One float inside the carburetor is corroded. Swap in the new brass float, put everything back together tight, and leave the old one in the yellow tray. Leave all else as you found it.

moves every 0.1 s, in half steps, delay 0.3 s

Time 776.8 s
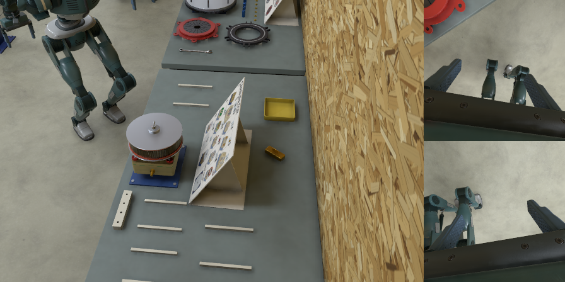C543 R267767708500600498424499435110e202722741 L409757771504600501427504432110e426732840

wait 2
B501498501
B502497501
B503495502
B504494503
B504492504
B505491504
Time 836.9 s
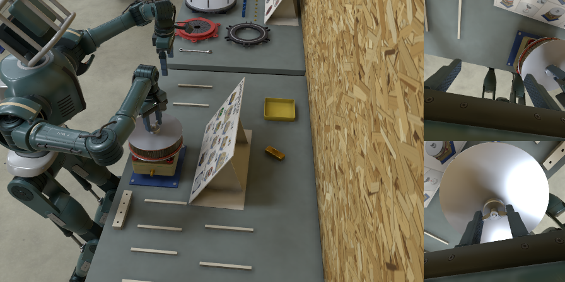C543 R445752536500600498437499422040e424708465 L460724584502600503490504401110e427699647

R496494498500406500500e500498498
R496494498500420500500
R496494498500442500500
R498494498500464500500
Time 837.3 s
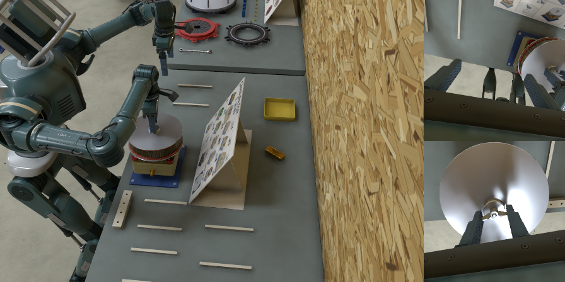C543 R445752536501600499510499400040e424710465 L460724584502600503490504401110e427699647

R496494498500482500500
hold
hold
hold
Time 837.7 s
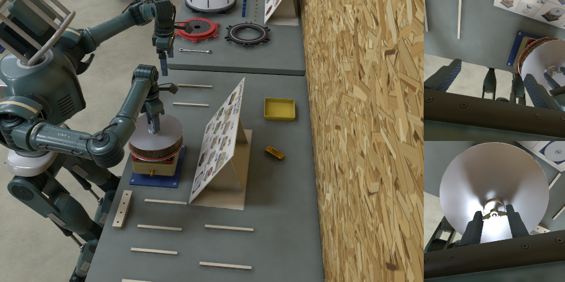C543 R445752535502600500552499415040e424710465 L460724584502600503490504401110e427699647

R498494498500500502514
R496494498500500502512
hold
hold
R502502500
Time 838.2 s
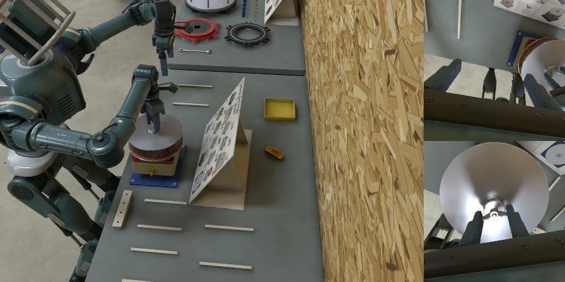C543 R445752535502600500554499416042e424710465 L460724584502600503490504401110e427699647

R502506500
R500506500500504500500
R500502500500516500500
R500500500500536500500
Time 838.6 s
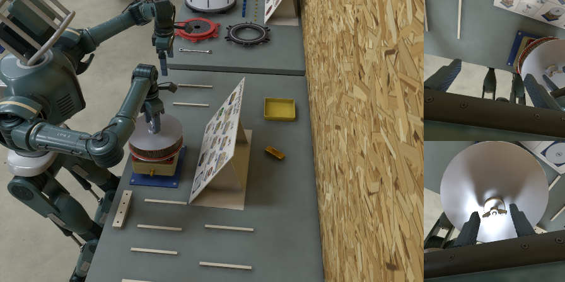C543 R445752535501600500554499416052e424709465 L460724584502600503490504401110e427699647

R500498500500558500500
R500498500500578500500
R500500500500592500500
R500500500500598500500
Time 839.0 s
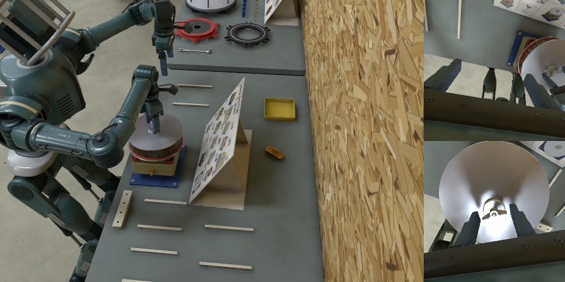C543 R445752535501600500541499409052e424710465 L460724584502600503490504401110e427699647

R500500500500602500500
R500500500500602500500
R500500500500602500500
R500500500500602500500e498486498
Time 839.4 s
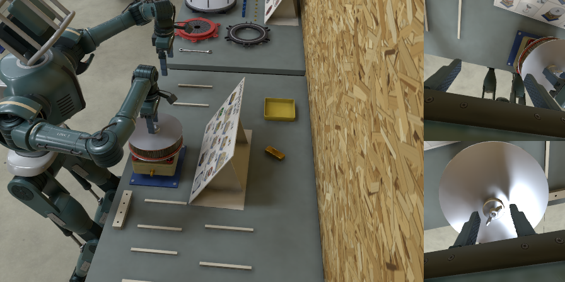C543 R445752536501600499476499403052e424709465 L460724584502600503490504401110e427699647

R500500500500602500500
R500500500500604500500
R500500500500602500500
R500500500500602500500
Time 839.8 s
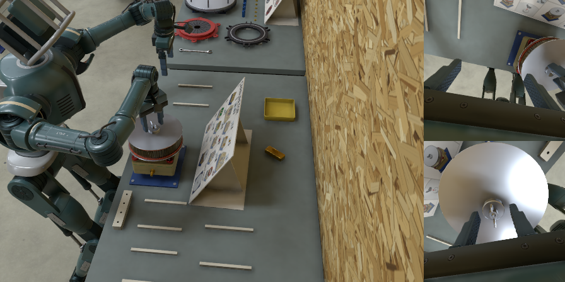C543 R445752536500600499415499448052e424707464 L460724584502600503490504401110e427699647

R500500500500602500500
R500500500500602500500
R500500500500604500500
R500500500500602500500e496484500
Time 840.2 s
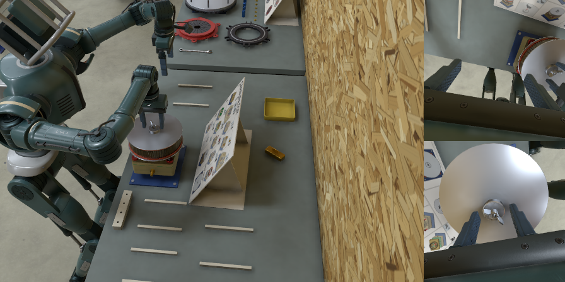C543 R446752536499600499403499524052e424705464 L460724584502600503490504401110e427699647

R500498500500602500500
R500498500500602500500
R500500500500602500500
R500502500500602500500
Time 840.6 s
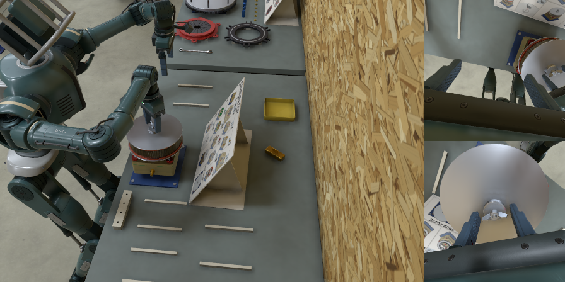C543 R446753536498600500449499586052e423703464 L460724584502600503490504401110e427699647

R500500500500602500500
R500498500500596500500
R500500500500586500500
R500500500500568500500
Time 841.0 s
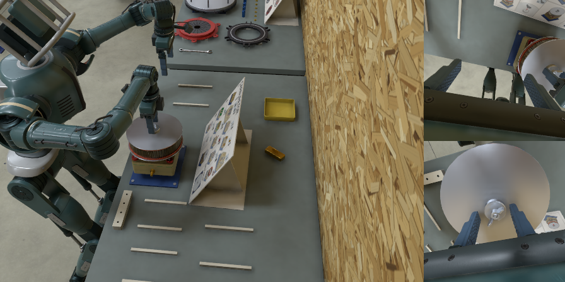C543 R446752535499600502524499597052e422700464 L460724584502600503490504401110e427699647

R500500500500544500500
R500500500500524500500
hold
hold
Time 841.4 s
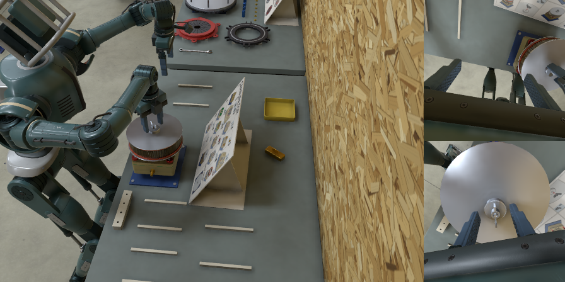C543 R446752535500600502578499563052e422698464 L460724584502600503490504401110e427699647

R500500500500500500460
R500500500500500500460
R500500500500500500460
R500500500500500500462
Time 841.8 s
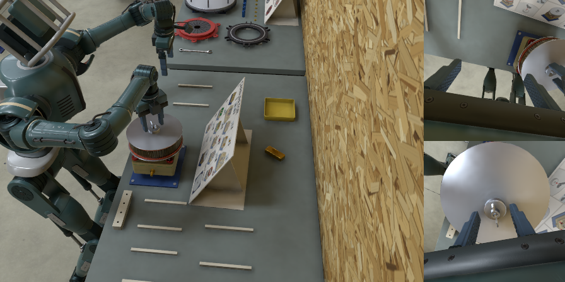C543 R446752535501600502584499554052e422698464 L460724584502600503490504401110e427699647

hold
hold
hold
hold
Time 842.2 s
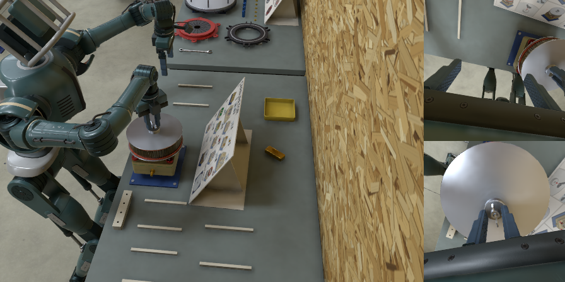C543 R446752535501600502584499554020e422698464 L460724584502600503490504401110e427699647

hold
R498496498
R496492498500498502500
R496492498500488502500
R496492498500474500500
R496492498498452500500
R498492498498432500500
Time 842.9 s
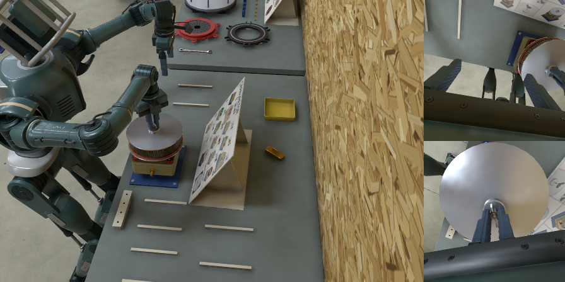C543 R446752535500600502584498554013e422698464 L460724584502600503490504401110e427700647

R498492498500414500500
R496492498500402500500
R496492498500396500500e502502500
R496492498500396500500
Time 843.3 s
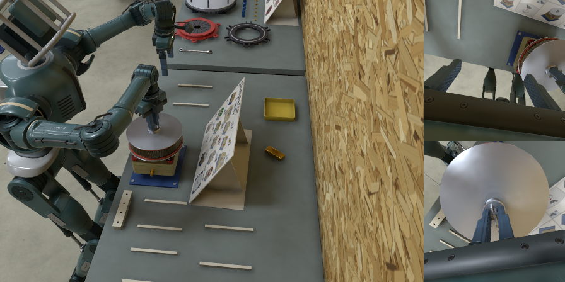C543 R447752535500600502561499579013e422699464 L460724584502600503490504401110e427699647

R496492498500396500500
R496492498500396500500
R496492498500396500500
R496492498500396500500
